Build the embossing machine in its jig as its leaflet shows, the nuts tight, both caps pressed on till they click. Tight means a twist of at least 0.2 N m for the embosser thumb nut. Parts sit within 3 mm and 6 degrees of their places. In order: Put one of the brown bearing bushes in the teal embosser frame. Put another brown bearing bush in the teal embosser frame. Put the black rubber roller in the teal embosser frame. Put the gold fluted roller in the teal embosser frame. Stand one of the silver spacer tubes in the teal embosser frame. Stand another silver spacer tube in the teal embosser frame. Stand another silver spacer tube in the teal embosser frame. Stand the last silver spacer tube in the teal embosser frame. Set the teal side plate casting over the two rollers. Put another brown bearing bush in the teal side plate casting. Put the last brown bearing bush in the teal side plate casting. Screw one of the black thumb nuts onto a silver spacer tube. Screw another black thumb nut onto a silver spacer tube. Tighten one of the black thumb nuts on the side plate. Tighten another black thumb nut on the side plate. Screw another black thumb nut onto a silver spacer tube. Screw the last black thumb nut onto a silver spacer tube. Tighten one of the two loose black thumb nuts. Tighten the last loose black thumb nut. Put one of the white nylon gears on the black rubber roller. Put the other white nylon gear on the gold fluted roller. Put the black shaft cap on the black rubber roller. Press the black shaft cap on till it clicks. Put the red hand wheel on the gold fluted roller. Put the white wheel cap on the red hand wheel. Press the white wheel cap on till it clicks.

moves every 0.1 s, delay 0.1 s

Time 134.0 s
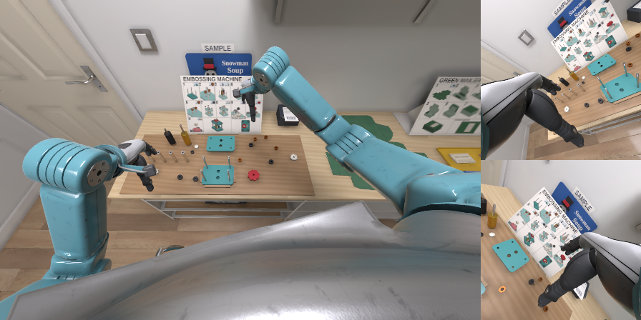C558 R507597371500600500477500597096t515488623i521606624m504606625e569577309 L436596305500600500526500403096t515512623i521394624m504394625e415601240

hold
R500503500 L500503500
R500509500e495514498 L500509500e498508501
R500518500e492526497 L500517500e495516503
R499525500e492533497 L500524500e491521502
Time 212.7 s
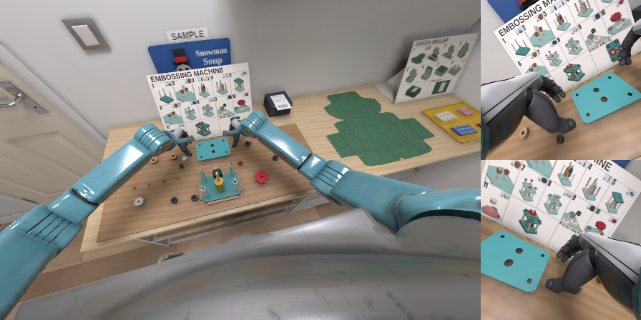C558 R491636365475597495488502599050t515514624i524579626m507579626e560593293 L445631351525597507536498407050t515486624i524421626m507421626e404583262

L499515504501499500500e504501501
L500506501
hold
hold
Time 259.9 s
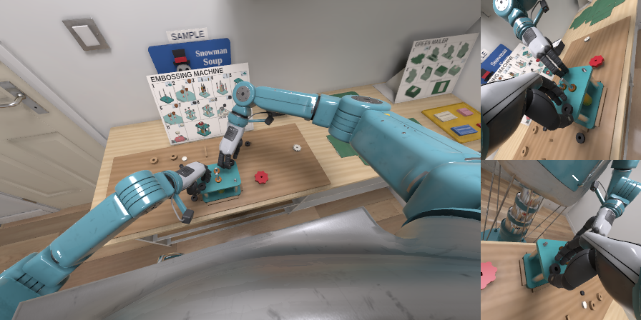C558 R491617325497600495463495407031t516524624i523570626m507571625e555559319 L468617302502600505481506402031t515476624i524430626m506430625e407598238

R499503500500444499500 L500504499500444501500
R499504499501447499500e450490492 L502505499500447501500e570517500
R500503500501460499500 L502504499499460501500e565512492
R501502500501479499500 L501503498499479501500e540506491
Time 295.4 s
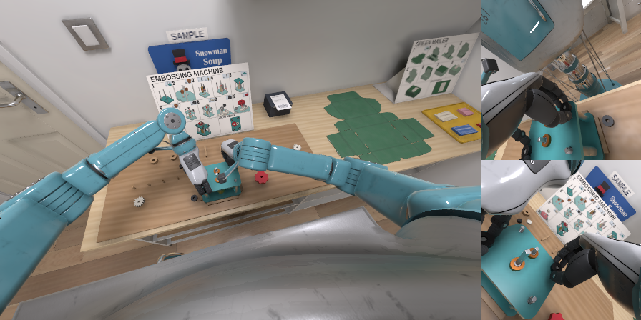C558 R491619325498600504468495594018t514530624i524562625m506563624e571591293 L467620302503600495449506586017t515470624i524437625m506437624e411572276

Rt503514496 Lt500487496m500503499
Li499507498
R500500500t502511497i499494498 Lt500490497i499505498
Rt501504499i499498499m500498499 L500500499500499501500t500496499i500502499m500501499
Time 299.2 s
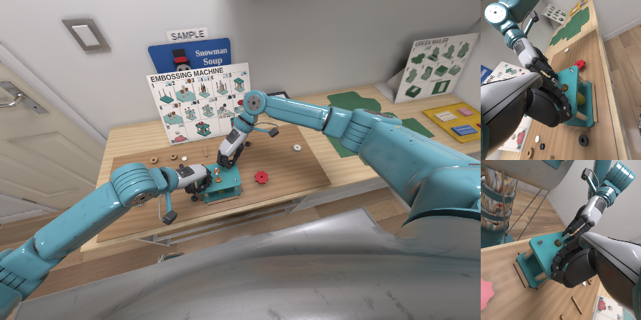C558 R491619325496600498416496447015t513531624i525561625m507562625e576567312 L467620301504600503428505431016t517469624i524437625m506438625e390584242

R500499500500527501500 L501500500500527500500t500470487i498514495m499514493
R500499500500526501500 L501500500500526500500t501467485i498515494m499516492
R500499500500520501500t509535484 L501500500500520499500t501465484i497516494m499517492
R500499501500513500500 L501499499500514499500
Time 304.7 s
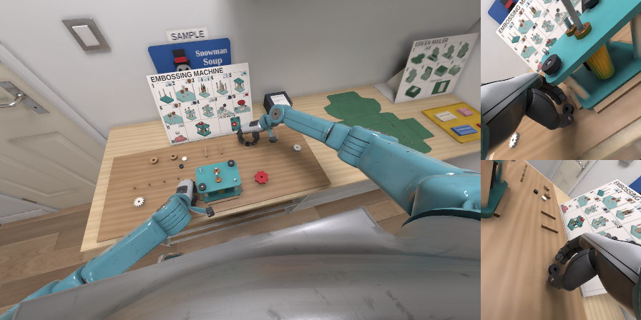C558 R508645368495600502406495535033t515523624i524571625m507572625e574576307 L455646301499600505527505404031t516475624i524430625m507429625e406599227

R500502500t500501500i500499500m500499500 Li500499500
R500500500t500496501i500501501 Lm500499500
Rm500502501
hold
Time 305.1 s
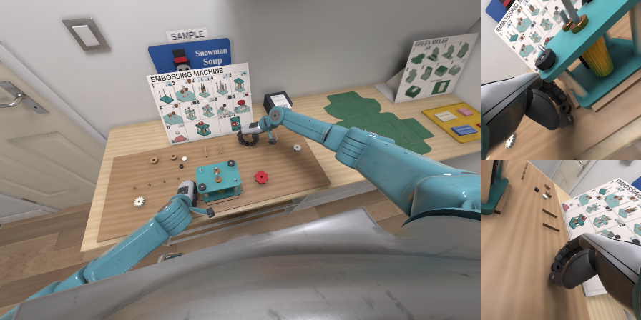C558 R508646368495600502406495535030t515525624i524570625m507570625e573576307 L455647301499600506527505404032t515477624i524429625m506429625e406599226

Rt500505500i500494500m500496501 Lt500495500i500505500m500504500
R501501499t500506500 L500501500t500495500
R501501499500501500500t500506500i500493500m500495500 Li500505500m500504500
Rt500501500i500498500m500499500 Lt500496500i500505500m500504500
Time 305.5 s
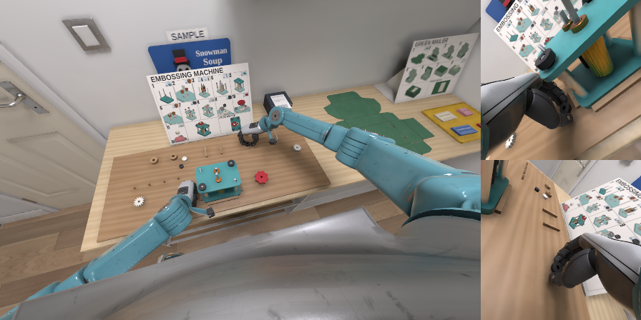C558 R508646368495600502407495535022t515528625i524565626m507566626e574576307 L455647301499600505527505404025t515473624i524434625m506433625e406599227

Rt501508498i500495499m500496499 Lt500496500m500504500
Rt502517495i499492497m499492497 L500500500500501500500t501500500i500501500m500499500
R500494499500498500500t502521493i498490497m499490496 L500492500t501488496i499505498m500504498
R500482498500495500500t501518494e508490506 L500477501500500500500t502476492i498511496m499509496
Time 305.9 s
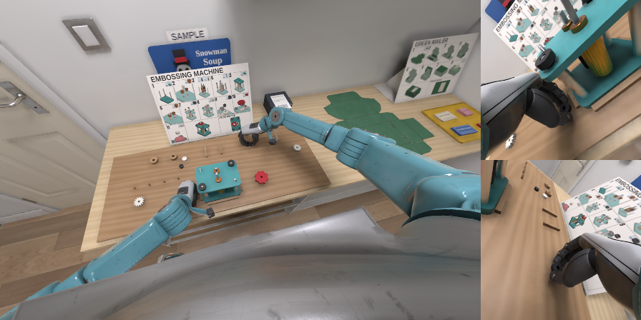C558 R508646368495600502406495534017t515531624i524563625m506565625e574576307 L455646301499600505526505403020t515471624i524436625m506435625e405599226

R498468493500486500500i499491497 L501459502500501500500t503473490i498513495m499512495
R496457482500474500500t501516495 L501446503500505500500i498514495e491492518
R493454471500464500500t501515495i499491497m500492497 L503439506500510500500t502477491e490489527
R491459462500457500500t502514496i498492498 L506438513500513500500t502478492m500510496e495488536
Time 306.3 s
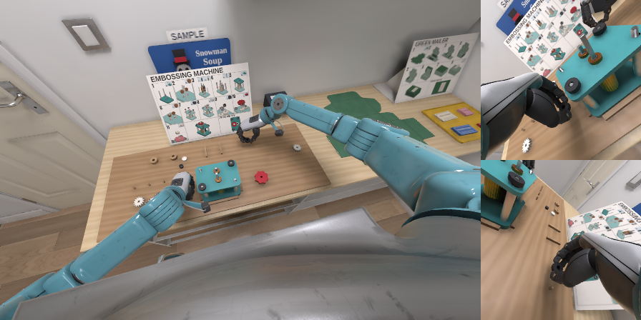C558 R506630361495600501400495503017t515531624i524562625m506564625e578569310 L455625303500600506519506402016t515468623i524437625m505437624e402596233

R490467456499454500500i498493498 L513451524500514500500t502480493i498513496e504490541
R489474454499453500500t502513496m500493498 L520471537500513500500t501481494i498512497m500509497e514491543
R488478453499453500500 L520492537500509500500t501482494i498511497m500508497e516494533
R488481452499452499500t501512497i499493498m500494498 L514507525500505500500t501484495i498510497m501507498
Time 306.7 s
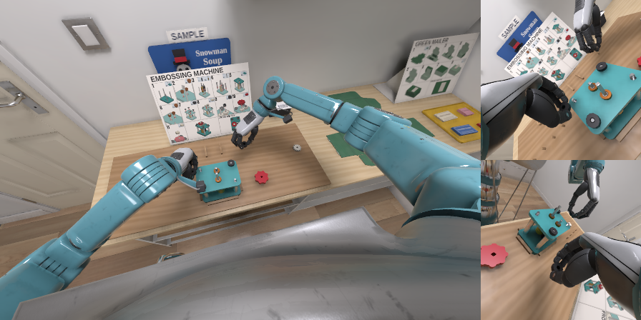C558 R502618342495600498419495441017t515531624i524563625m506564625e574565314 L462612315501600506502506400017t515469624i524437625m505437624e406593249

R487483449499452499500t501511497i499494498 L506511511500503500500t501485495i498509497m501506498
R486484446499453500500 Lt501487496i499508497
R487487445499457500500t501510497m500495498 L500502501t500488496m500505498
R488492448499464499500e477499502 Lt500488497
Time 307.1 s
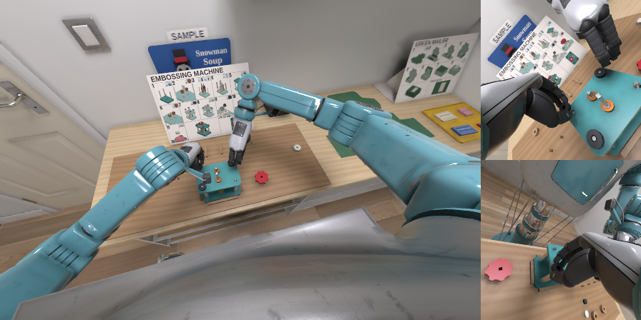C558 R497612321498600496471495404018t515531624i524562625m506564625e564564316 L464615318501600505499505400017t515469624i524437625m507437625e408593250

R490500458499474499500 Li498507498
R493508474499484500500t501511497 Lt501486496i498507498m500506498
R497511488499493500500
Rt501512497m500494498
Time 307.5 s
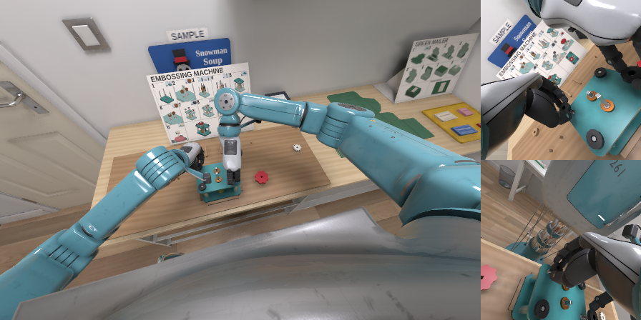C558 R494614309500600495497495400018t515530624i524562625m506564625e558565316 L464615318501600505499505400018t514470624i524437625m507437625e408593250

hold
hold
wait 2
R500501500 L500501500
R501503500 L500504500
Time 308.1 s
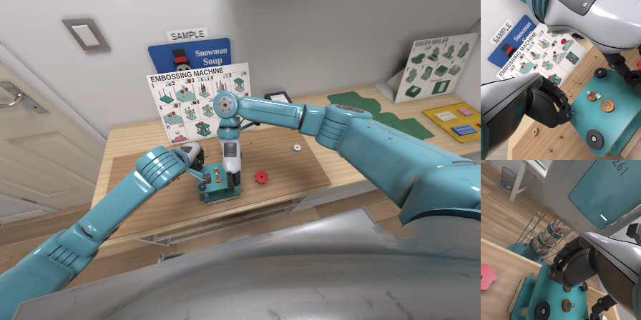C558 R494614308500600495497494400018t515530624i524562625m506564625e558566316 L464615318501600506499506400018t514470624i524437625m507437625e407593250

R502505501 L500506499
R502505501t501511497m501495498 L500506499
R501505501 L500505500
R501505500 L500505500
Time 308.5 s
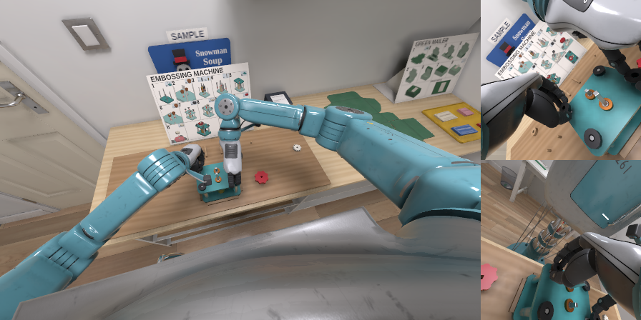C558 R495616309500600494497494400018t515530624i524562625m507564625e558567315 L463617318501600506499506400018t514470624i524437625m507437625e407593249

R500504500 L500504500
R500504500 L500504500t502486496
R500503500 L500503500
R500502500
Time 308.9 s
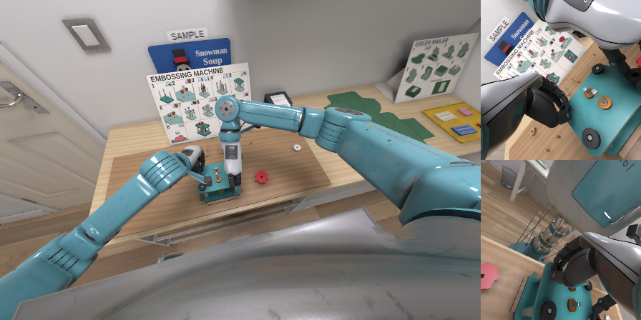C558 R495618309500600494497494400018t515530624i524562625m507565625e558567315 L464619318501600506499506400018t515470624i524437625m507437625e407594248

hold
hold
R500500500501522500500 L500501500500523500500
R501500500501546500500 L500501499500546500500
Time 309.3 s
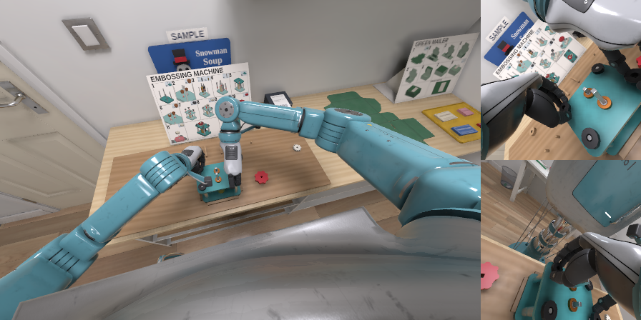C558 R495618309500600495486495401018t515530624i524562625m507565625e561568314 L464619318501600505488505401018t515470624i524437625m507437625e405592248

R501500500500558500500e557508486 L500501499499557500500
R501501501500558501500 L501501499499559500500
R501500501500557501500 L500501499499558499500
R501500501500556501500 L500501500500556498500
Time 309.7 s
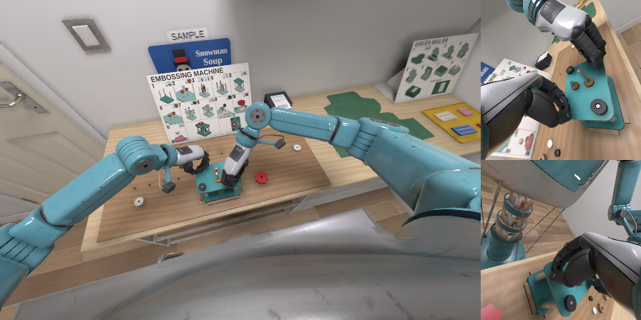C558 R495618309497600498419496442018t514531624i524563625m507565625e583571308 L463619318503600503420504440017t515469624i524437625m507436625e391578254

R500501500500557501500e533520469 L500501500499556499500
R501501500500558501500e521533461 L501500500499558499500
R501501501500558500500 L501500500499559499500
R500501501500558500500 L501500500500559499500
